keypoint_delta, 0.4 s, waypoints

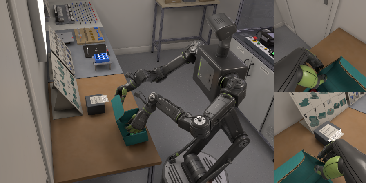R -70 1115 1381, -28 77 -57, -70 24 67, 9, tips 15 35 125, 20 60 126, 1 58 125, -13 56 121, -28 56 109. L -8 1115 1173, -54 77 34, 24 -25 94, 10, tips 16 -34 124, 20 -59 125, 4 -58 125, -14 -54 121, -28 -56 110. Base. Camera 1278, 2 60 80, 100 -4 0

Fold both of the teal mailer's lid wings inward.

R498501501527493479480507519t500482499i500517500m503520500r501521501l501524500 L500501497510492532491507473t498518500i501481500m500479500r501476500l500476500 B500500500
